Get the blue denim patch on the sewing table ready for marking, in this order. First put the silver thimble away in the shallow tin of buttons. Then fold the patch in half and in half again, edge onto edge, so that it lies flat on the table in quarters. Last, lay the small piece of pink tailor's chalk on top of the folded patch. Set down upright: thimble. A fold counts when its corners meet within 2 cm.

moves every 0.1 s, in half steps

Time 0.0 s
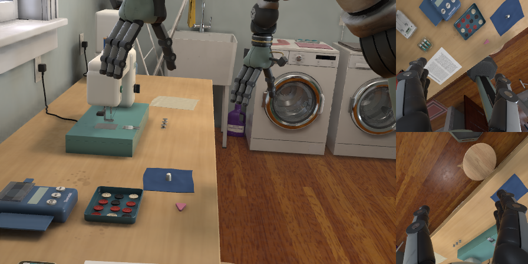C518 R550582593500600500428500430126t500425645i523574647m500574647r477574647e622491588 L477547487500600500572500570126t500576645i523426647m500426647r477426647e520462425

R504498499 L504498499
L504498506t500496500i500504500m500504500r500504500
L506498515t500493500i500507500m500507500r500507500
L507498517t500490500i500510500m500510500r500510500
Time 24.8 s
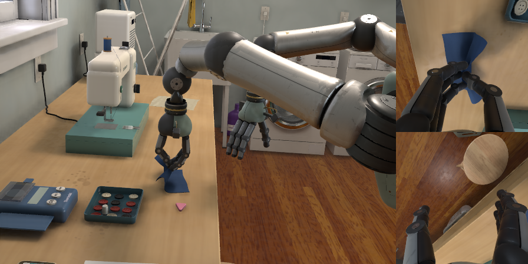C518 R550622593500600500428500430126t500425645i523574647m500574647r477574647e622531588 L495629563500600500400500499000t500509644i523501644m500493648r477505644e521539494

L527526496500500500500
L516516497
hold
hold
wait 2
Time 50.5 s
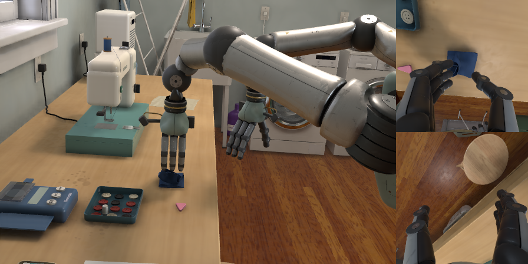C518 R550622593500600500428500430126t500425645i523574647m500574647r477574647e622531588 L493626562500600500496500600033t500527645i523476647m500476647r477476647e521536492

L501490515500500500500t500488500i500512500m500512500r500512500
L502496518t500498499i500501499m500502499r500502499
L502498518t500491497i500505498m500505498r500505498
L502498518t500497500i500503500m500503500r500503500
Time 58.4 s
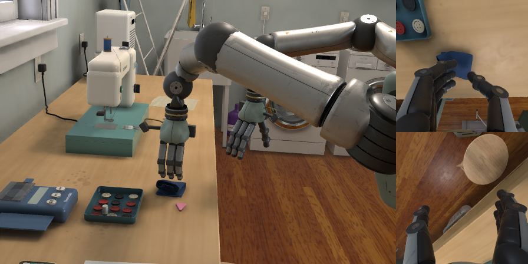C518 R550622593500600500428500430126t500425645i523574647m500574647r477574647e622531588 L494629551499600496519505598018t500517644i523483646m500482646r477482646e516534485

L502514488497508501500t500497500m500505500r500504500
L501516490497504501500t500501501i500499500m500501500r500499500
L502518494t500492498i500504499m500504499r500504499
L501518496498500499500t500500501i500501500m500501500r500501500
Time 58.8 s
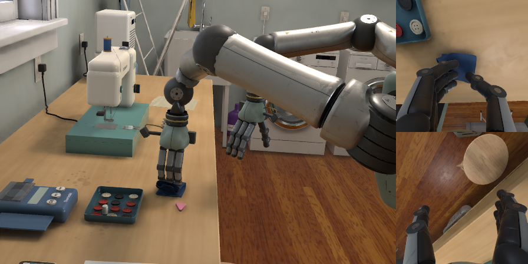C518 R550622593500600500428500430126t500425645i523574647m500574647r477574647e622531588 L494633550498600494521506598011t500514644i523486646m500486646r477485646e515536485

L501518496t500499500m500501500
L501518496t500494498i500503499m500504499r500503499
L501516496t500501500i500500501m500500501r500501500
L503510499t500502501i500500501m500499501
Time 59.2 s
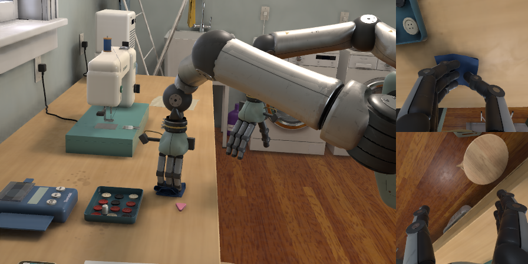C518 R550622593500600500428500430126t500425645i523574647m500574647r477574647e622531588 L494637549499600493521507597007t500512643i523487646m500488646r477486646e515538486

Lt500504502r500500501
Lt500504502i500499500
Lt500505502r500500501
L503502499t500506502i500497500m500497500r500498501
L501502496t500511502i500493500m500493500r500494501
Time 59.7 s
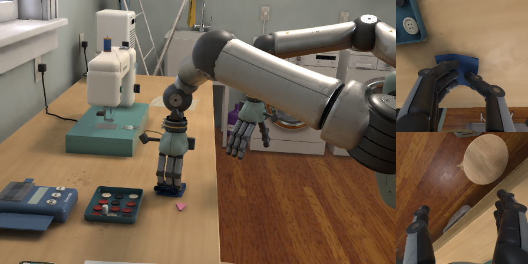C518 R550622593500600500428500430126t500425645i523574647m500574647r477574647e622531588 L494637549499600493521507598011t500514644i523486646m500485647r477486646e515538486

L500502494t500516502i500489500m500490500r500489501
L500502494t500521501i500489500m500489500r500484500
L502502494t500524500i500488500m500488500r500481500
L502504494t500524499i500491500r500482499
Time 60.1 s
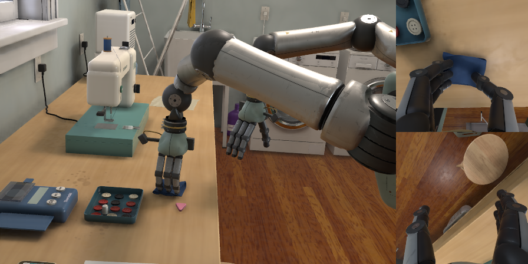C518 R550622593500600500428500430126t500425645i523574647m500574647r477574647e622531588 L493637548499600494521506598035t500527644i523475646m500475647r477472647e514538485

L503504492t500519499m500494500r500493500
L503504492t500514499r500502500
L501502492500500500500t500498501i500502500m500503500r500503500
L500502494t500484499i500507499m500507499r500506499
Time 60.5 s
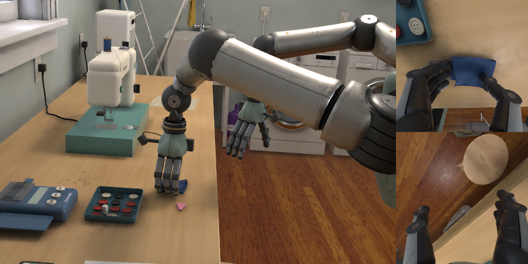C518 R550622593500600500428500430126t500425645i523574647m500574647r477574647e622531588 L493637547499600495521505598052t500541644i523470646m500471647r477467646e513538483

L500502494t500475497i500511498m500511498r500509499
L501502490t500474495i500510498m500511497r500510498
L501502490500500500500t500484497i500508499m500508499r500507499
L501500492504500499500t500494500r500504500
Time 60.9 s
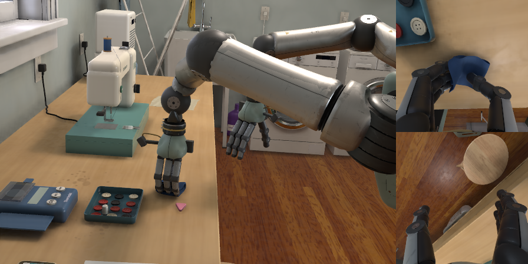C518 R550622593500600500428500430126t500425645i523574647m500574647r477574647e622531588 L493637546499600495521506598019t500518641i523480645m500481644r477476645e512538481

L501498496507500498500t500500502i500503501m500503501
L501498496509500499500t500503503
L503498499t500503502m500501501r500501501
L503490499504500499500t500503502
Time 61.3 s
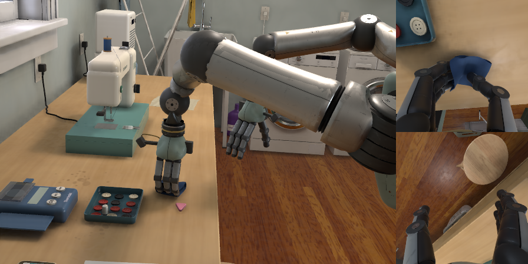C518 R550622593500600500428500430126t500425645i523574647m500574647r477574647e622531588 L493637545500600500521500598017t500519643i523483646m500484646r477478646e510537477

L503480499t500503502
L503468499500500500500
L503460499i500500501
L503460499t500504501i500493501m500493501r500498501
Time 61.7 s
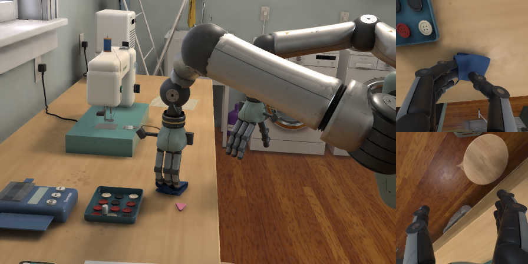C518 R550622593500600500428500430126t500425645i523574647m500574647r477574647e622531588 L493630545500600501521499598020t500521645i523483646m500484646r477478646e510534475

L503464499t500508501i500490501m500489501r500495501
L503476499t500510500i500488500m500487500r500492500
Lt500508500m500491500
hold
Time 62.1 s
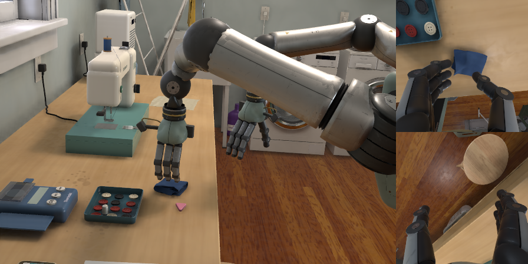C518 R550622593500600500428500430126t500425645i523574647m500574647r477574647e622531588 L493626545500600501521499598040t500530645i523472646m500472646r477471647e511532475

Li500498500
L501498496
L500498483
L497498467498500499500
L495496460
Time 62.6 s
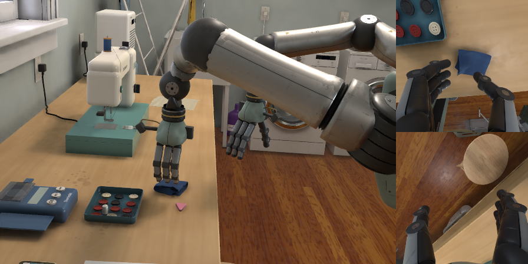C518 R550622593500600500428500430126t500425645i523574647m500574647r477574647e622531588 L493627543500600500521500598044t500532645i523470646m500470647r477470646e509531472

L495496465
L497498478
hold
hold
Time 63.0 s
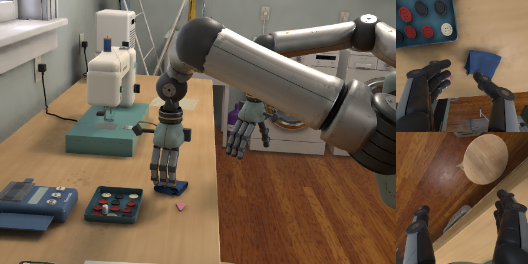C518 R550622593500600500428500430126t500425645i523574647m500574647r477574647e622531588 L491626537500600500521500598044t500532645i523470646m500470647r477470646e508531467

hold
L504498499499482502500t500498500i500501500m500502500r500502500
L506500502499462502500t500494500i500505500m500505500r500505500
L506500502500448500500t500491500i500508500m500508500r500508500
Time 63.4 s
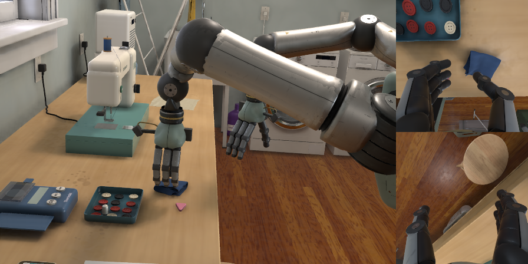C518 R550622593500600500428500430126t500425645i523574647m500574647r477574647e622531588 L492626537500600499512501599042t500531645i523470646m500471647r477471646e508532467

L506502502500438500500t500489500i500511500m500510500r500510500
L508502503500432500500t500498499i500501500m500501500r500501500e503502510
L508502503500432500500t500491497i500504499m500505499r500504499
L507500504500430500500t500497500i500502500m500502500r500502500
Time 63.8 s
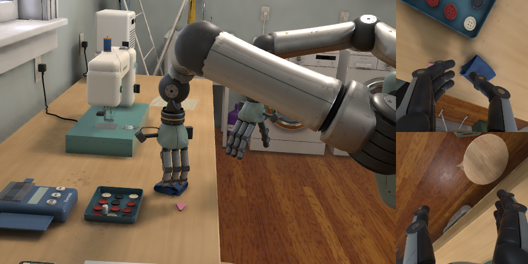C518 R550622593500600500428500430126t500425645i523574647m500574647r477574647e622531588 L493627538500600500459500591026t500522644i523478646m500478646r477478646e507533468

L508504503500430500500t500497500i500504500m500505500r500504500e502506511
L508502503500430500500t500499501i500504500r500504500e504500512
L508500503500430500500t500496499i500502499r500502499e501506509
L508502503500430500500t500489496i500505498m500505498r500505498e502504511
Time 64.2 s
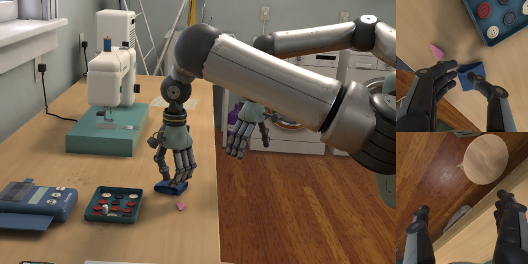C518 R550622593500600500428500430126t500425645i523574647m500574647r477574647e622531588 L494628539500600500418500558018t500518644i523483646m500483646r477482646e507534468

L508502503500432500500t500501500i500499500m500499500r500499500e504504514
L508502503499432502500t500498499i500501500m500502499r500501500e501510511
L508502503500436500500t500505502i500498501m500499501r500498501e501508509
L506500502500450500500t500502501e505498510
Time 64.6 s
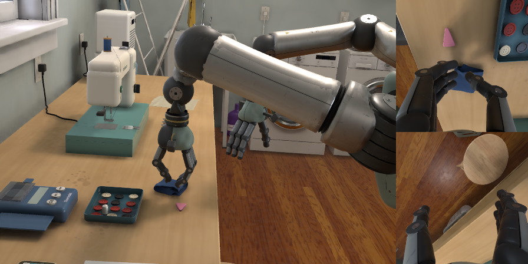C518 R550622593500600500428500430126t500425645i523574647m500574647r477574647e622531588 L495629540500600500401500511013t500515643i523483646m500484646r477483646e507535469

L504500501500462500500t500497500i500501500m500501500r500501500
L504498499500480500500t500492497i500504499m500504499r500504499
hold
Lt500505502i500499501m500498501r500500501
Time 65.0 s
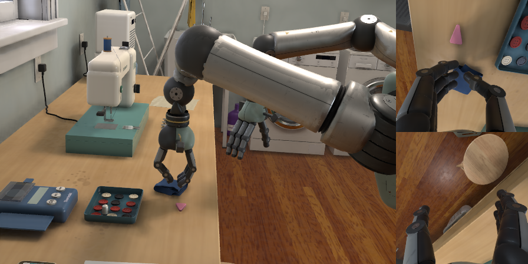C518 R550622593500600500428500430126t500425645i523574647m500574647r477574647e622531588 L495629540500600500400500493007t500511642i523486645m500487646r477485645e507535469

Lm500497501
Lr500498501
L500502500501504498500
L498504499501510496500
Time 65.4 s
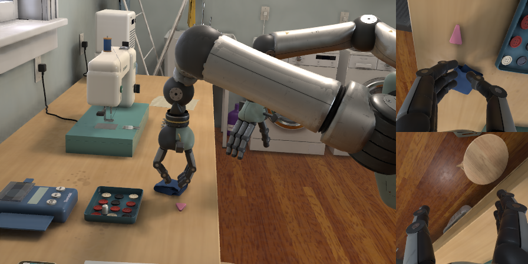C518 R550622593500600500428500430126t500425645i523574647m500574647r477574647e622531588 L495629540500600500400500494015t500517645i523484646m500484646r477484646e507535469

L497506497502514494500
L498508495504518495500
L497510497504520493500
L497512497504522493500
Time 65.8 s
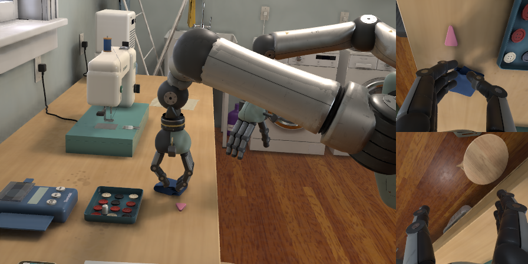C518 R550622593500600500428500430126t500425645i523574647m500574647r477574647e622531588 L494632539505600502400505508016t500518645i523484646m500484646r477484646e506536468

L496516499504518495500
L498520499502514494500
L500522500
L504520501
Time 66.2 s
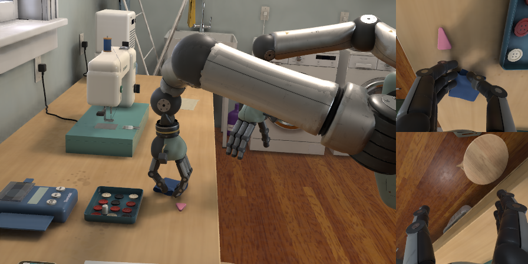C518 R550622593500600500428500430126t500425645i523574647m500574647r477574647e622531588 L494636539510600502402509518016t500518645i523484646m500484646r477484646e506539469

L504510501
hold
hold
L503504499505500498500
